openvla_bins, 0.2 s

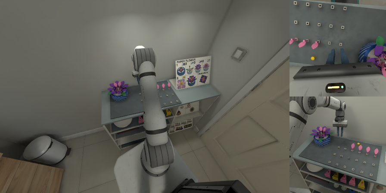R -41 -129 901, 12 83 54, -90 32 -30, 18. Camera 724, 0 -68 -73

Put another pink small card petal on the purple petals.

173 141 146 126 142 142 42
